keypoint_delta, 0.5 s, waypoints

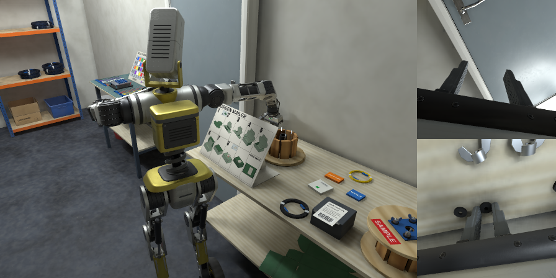R 399 805 1669, 19 97 15, -61 0 79, 20. L -157 450 1582, 58 0 82, -67 -57 47, 62. Base. Camera 1620, -1 46 89, 100 2 0

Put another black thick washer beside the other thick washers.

R500486500507501491493501510 L500487500 B500500500
